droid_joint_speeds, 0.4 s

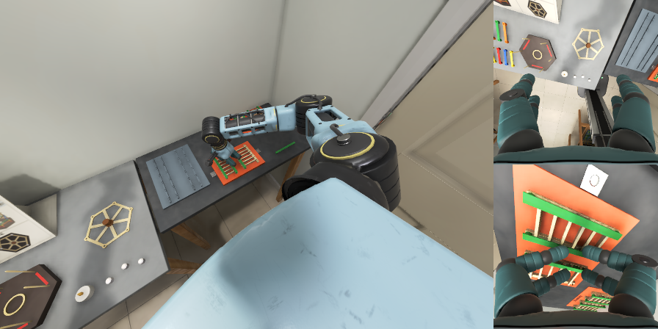R joints 51 55 -74 100 55 -86 37, 452 -303 835, 3 -22 -97, 99 17 0, 15, tips 19 -16 109, 19 15 109, -19 15 109, -19 -15 109. L joints 98 40 -70 76 -90 115 -53, 533 249 1180, 0 0 -100, 0 -100 0, 112, tips 19 66 131, 19 -66 131, -19 -66 131, -19 66 131. Torso joints 744. Base. Head -47 57. Camera 102 -52 1432, 38 -40 -84, -73 -69 0

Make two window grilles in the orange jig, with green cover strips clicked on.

[0.01, -0.24, 0.06, -0.32, 0.00, -0.23, 0.56, 0.87, 0.000, 0.000, 0.000, 0.000, 0.000, 0.000, 0.000, 0.000, 0.000, 0.000, 0.000, 0.000, 0.00, 0.00, 0.00, 0.00, 0.00, 0.00, 0.00, 0.00, 0.000, 0.000, 0.000, 0.000, 0.000, 0.000, 0.000, 0.000, 0.000, 0.000, 0.000, 0.000, 0.000, 0.000, 0.000, 0.000, 0.00, 0.00]
